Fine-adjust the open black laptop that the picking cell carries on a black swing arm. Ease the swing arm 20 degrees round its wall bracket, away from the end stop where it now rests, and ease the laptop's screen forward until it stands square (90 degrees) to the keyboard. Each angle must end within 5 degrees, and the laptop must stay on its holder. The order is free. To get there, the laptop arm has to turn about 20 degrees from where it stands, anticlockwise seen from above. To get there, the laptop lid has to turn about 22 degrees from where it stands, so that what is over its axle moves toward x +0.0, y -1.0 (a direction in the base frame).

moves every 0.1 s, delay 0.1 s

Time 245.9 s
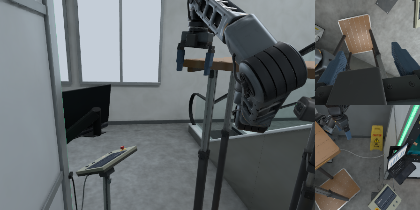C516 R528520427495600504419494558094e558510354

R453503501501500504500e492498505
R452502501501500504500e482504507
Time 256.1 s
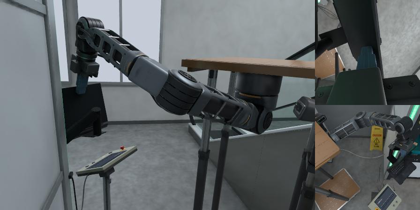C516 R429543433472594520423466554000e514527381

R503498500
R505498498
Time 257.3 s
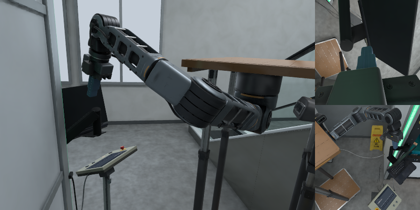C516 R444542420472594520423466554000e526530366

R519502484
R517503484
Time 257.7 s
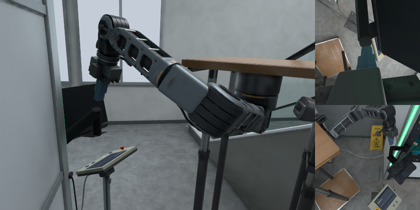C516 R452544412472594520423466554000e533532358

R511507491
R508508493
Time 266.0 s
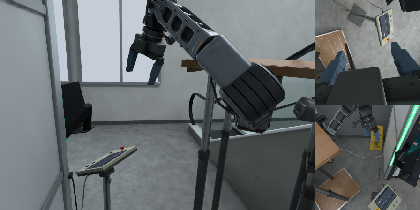C516 R485525421472594519423466554093e549520353

hold
hold
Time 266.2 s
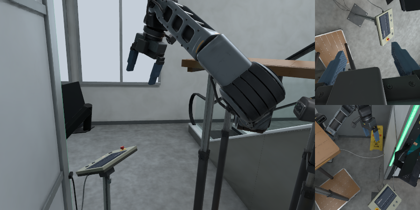C516 R486525421472594519423466555093e549520353

hold
hold
R500499501
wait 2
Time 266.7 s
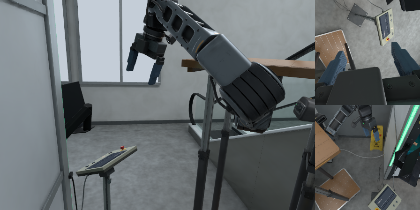C516 R485525421472594519423466554093e549520353

hold
hold
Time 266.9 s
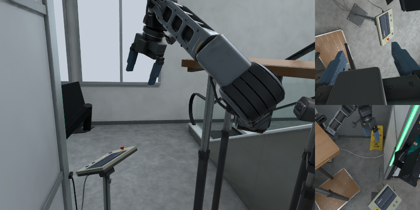C516 R485525421472594519423466555093e549520353

hold
hold
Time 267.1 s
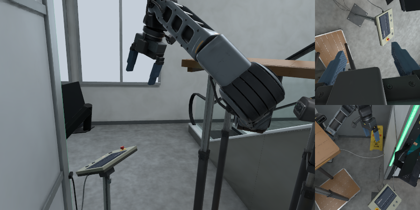C516 R485525421472594519423466555093e549520353

hold
hold
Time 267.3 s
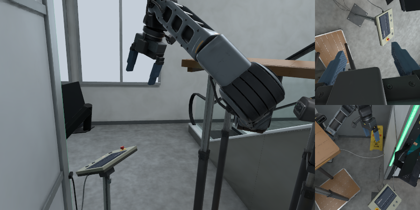C516 R485525421472594519423466555093e549520353

hold
hold
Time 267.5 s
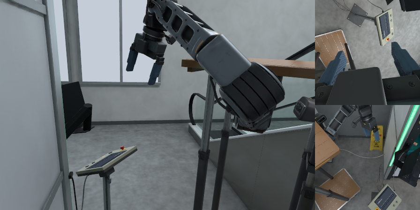C516 R485525421472594519423466555093e549520353

done
